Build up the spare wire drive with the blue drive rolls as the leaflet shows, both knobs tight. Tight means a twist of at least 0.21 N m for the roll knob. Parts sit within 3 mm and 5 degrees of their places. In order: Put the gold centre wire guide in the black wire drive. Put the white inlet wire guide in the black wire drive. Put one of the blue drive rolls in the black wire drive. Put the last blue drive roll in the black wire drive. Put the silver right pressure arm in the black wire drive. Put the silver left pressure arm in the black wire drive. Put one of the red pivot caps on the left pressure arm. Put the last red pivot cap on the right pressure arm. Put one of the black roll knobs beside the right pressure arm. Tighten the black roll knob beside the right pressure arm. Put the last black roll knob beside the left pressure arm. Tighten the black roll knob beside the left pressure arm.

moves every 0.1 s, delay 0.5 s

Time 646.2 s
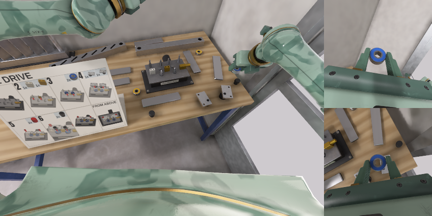C560 R576598356501587550600500497039e615566270 L492528374565480574571479432039e394525298

L502532500491486509500
L502532500491486508500
L501533500490486507500e525504510
L501534500490486506500
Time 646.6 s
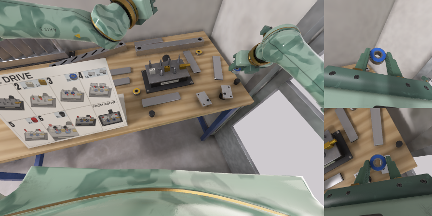C560 R576598356501587550600500497039e615566270 L493539376548494588586483452039e401522302

L501535500490485506500
L501537499489485505500
L502540498489486505500
L502543498489486504500e531520505
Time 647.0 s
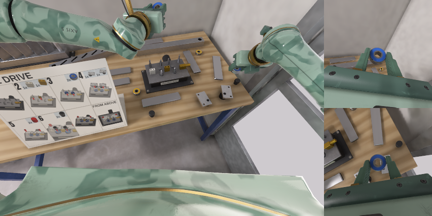C560 R576598356501587550600500497039e615566270 L494553376529512595595488473039e411524306

L501545498489486503500e531521503
L501549498489486502500e531525501
L501553497489487502500
L501553497491490501500
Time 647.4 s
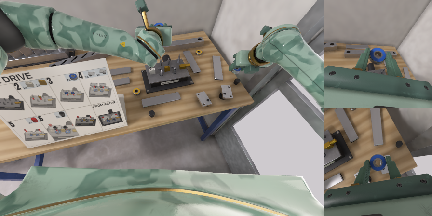C560 R576598356501587550600500497039e615566270 L494570376506529596600493496039e423531310

L501550498494493500500
L501542498496496500500
L501532498498498500500
L500518499
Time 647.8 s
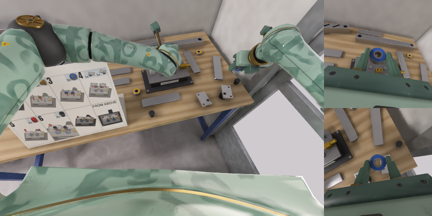C560 R576598356501587550600500497039e615566270 L495592376485544588598498517039e437542310

hold
hold
hold
L500499499
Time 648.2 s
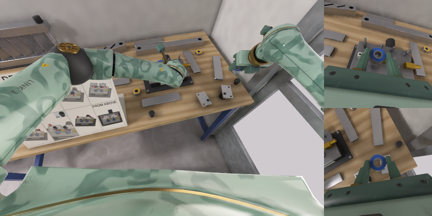C560 R576598356501587550600500497039e615566270 L495611375478550584597500525039e445553308

hold
hold
L500499499
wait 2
L501501499
L502504499500499500500
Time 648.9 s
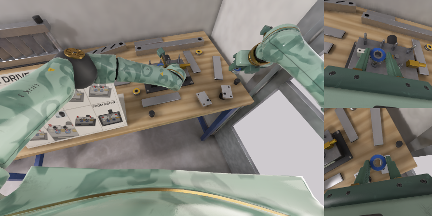C560 R576598356501587550600500497039e615566270 L495612375478550584597500525039e445553307

L502508499
L501512499
L499511499
L499510499
L500511499
L501512499e506504497
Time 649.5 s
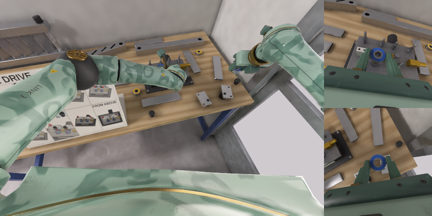C560 R576598356501587550600500497039e615566270 L496614375477550583597500526039e447555307

L500508499
hold
hold
hold
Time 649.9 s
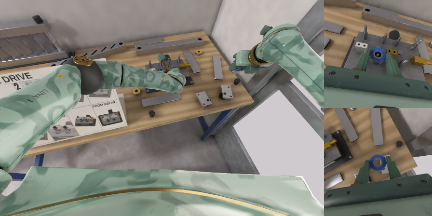C560 R576598356501587550600500497039e615566270 L496620375477550584597500526039e448558305

L500503499499500499510
L500503499499500499507
hold
L499499499500500500500
hold
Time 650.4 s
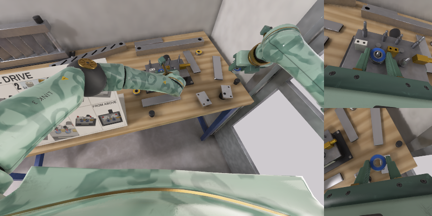C560 R576598356501587550600500497039e615566270 L496621375477549584597500526039e450558305

L500499500
hold
hold
hold
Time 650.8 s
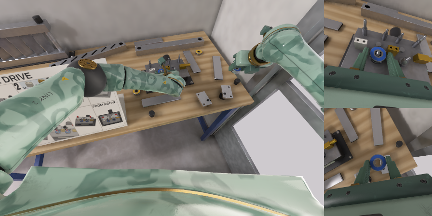C560 R576598356501587550600500497039e615566270 L496622375478550584597500526046e449559305

R484495505500496500500 L500482499
R468491511500492500500 L498464499
R458494515500489500500 L490456498500502500500
R454500516500487500500 L483455495499503500500e466470510
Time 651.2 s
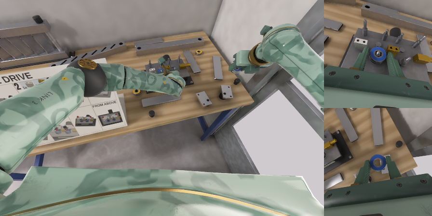C560 R576598356501587550600500497039e615566270 L496622375478550584597500526046e449559305

R452504516501487500500 L479455493499504500500e463467508
R452507516501487500500 L476455492499505500500
R452508517501488500500 L475457491498505500500
R452509516501488500500 L474458491498505500500
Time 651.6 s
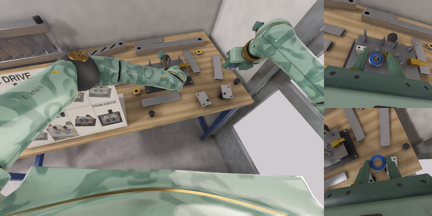C560 R565596360496587549600500508039e609567277 L494610374479550584597500525046e443552308

R453510516501487501500 L473459491499505500500
R454513515501487501500 L472458491499505500500
R455515515501488500500 L472458491498505500500
R456518514500488500500 L472459490498505500500
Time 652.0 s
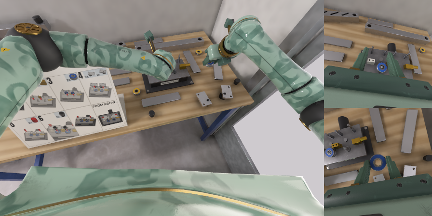C560 R544599368487587548596500527039e595569287 L485591371485552584598500517046e425538310

R465519512501491500500 L471461489498506500500
R475520508501493501500 L470462489498506500500
R487513503 L471470489499506500500
L474480490499505501500e471490477
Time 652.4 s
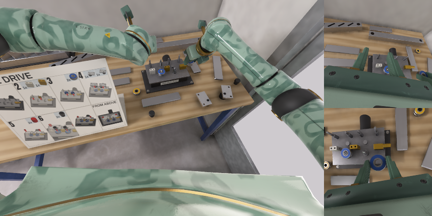C560 R524605375478587544590500545039e580570294 L473573367492554584600500509046e408527305

R500500499 L484489494499503501500
hold
hold
hold
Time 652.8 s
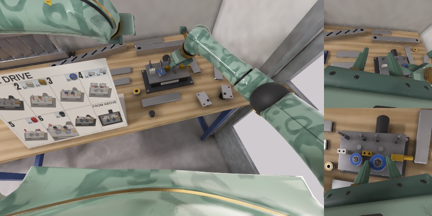C560 R513613379473587542584500554039e569570297 L460558363500556583600500500046e391520295

hold
hold
hold
R501498499
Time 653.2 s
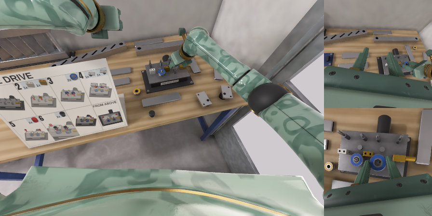C560 R512613379473586542584500554039e569570297 L456556361502557582600500498046e387519292

hold
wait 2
R501500499500502499500
R501501499501503499500
R501506499
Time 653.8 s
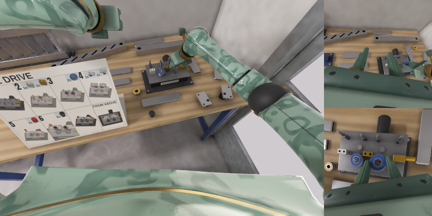C560 R513613379473586542584500554039e569570296 L456556361502557582600500498046e387518292

R501511500500501500500
R500511500
R500509499
R500510499
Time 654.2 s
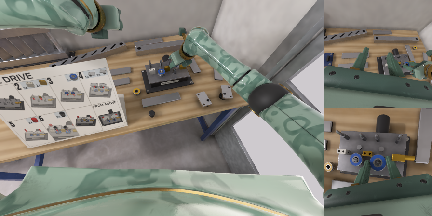C560 R513613379474586543586499552039e569570296 L456556361502557582600500498046e387518292

R500512499
R500509499
hold
hold
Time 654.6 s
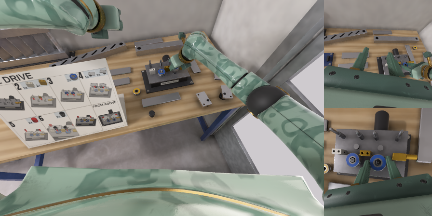C560 R513618379475587543586500551039e568572296 L456556361502557582600500498046e387518292

R500499499500500500510
R500499499500500500507
hold
hold
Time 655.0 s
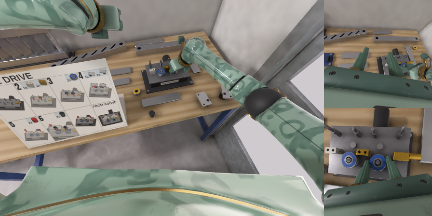C560 R513622379475586544586499551039e567573295 L456556361502557582600500498046e387518292

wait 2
R500482499
R502467497
R512470486503502502500e526505492
R524482474507504504500
R530492467509505505500
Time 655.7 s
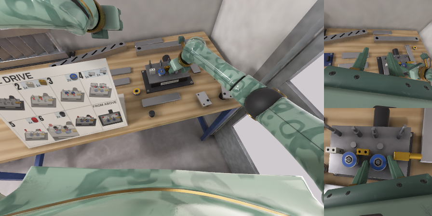C560 R513622379475586543586499551046e567573295 L456556361502557582600500498046e387518292

R532499464509505505524
R531504464509504505500
R531506464509504505500
R532508464509505505500
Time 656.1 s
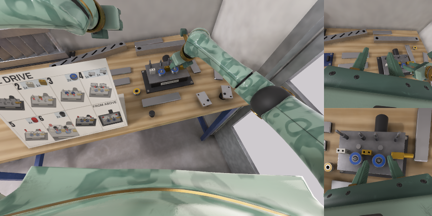C560 R517611375474584547587499549046e579575291 L456556361502557582600500498046e387518292

R532511464510505504500e533509448
R531513465510505504500
R529516466509505504500
R523519472507503503500
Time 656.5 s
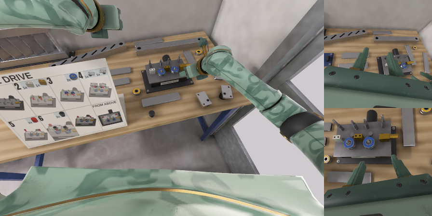C560 R530611360472575560590499543070e599581274 L456556361502557582600500498046e387518292

R517520480505502502500
R509513489503501501500
hold
hold
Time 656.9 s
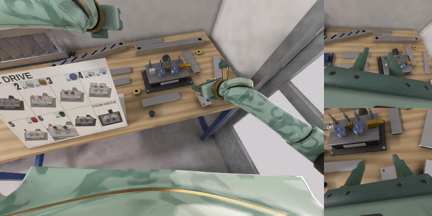C560 R544615345472563572593500536070e612583252 L456556361502557582600500498046e387518292

hold
hold
R498512504500501500500
R496523508
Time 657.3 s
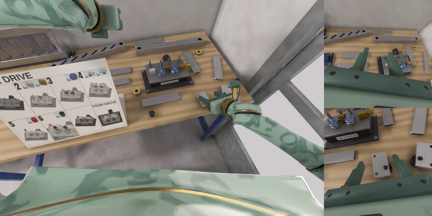C560 R550622337472558577594500534070e615583243 L456556361502557582600500498046e387518292

R497524507
R498519504
R499510501
R500503500
hold
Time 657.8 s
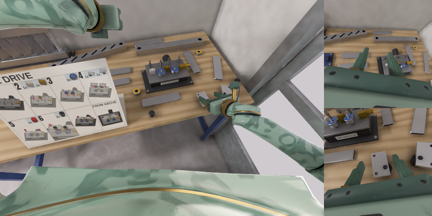C560 R549626339473558577594500533070e612586244 L456556361502557582600500498046e387518292

R500499500500500500460
R500499500500500500460
R500499499501500500460
R500500499500500500460
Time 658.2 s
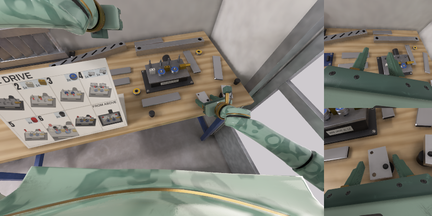C560 R549632341473558577594500533070e610588244 L456556361502557582600500498046e387518292

R500500499500500500490
R500500500500500500490
R500500500500500500490
hold
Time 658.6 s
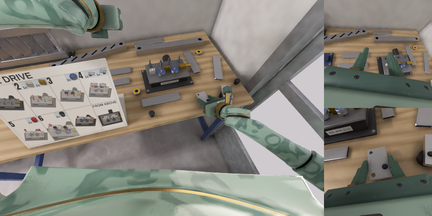C560 R549632341473557578594500533048e610588244 L456556361502557582600500498046e387518292

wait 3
R500481500e504496501
R501464500500501500500
R506463502500508500500
R512471504501515500500
R515477505501519500500
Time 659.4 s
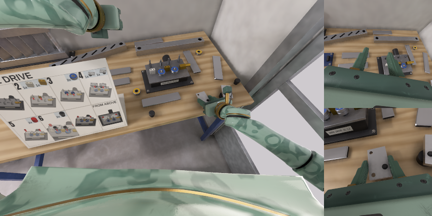C560 R549632341473557577594500533048e610588244 L456556361502557582600500498046e387518292

R515481506501520500500
R515484505501520499500
R515485504500519499500
R515486503500519500500
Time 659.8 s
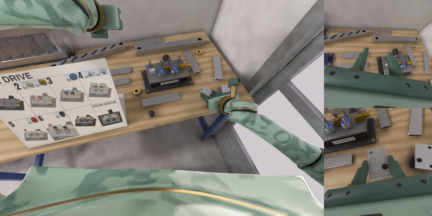C560 R551619341482558580598500522048e611587245 L456556361502557582600500498046e387518292

R515486503501519500500e470517505
R516487503501520500500
R515488503500520500500
R515488502500520499500
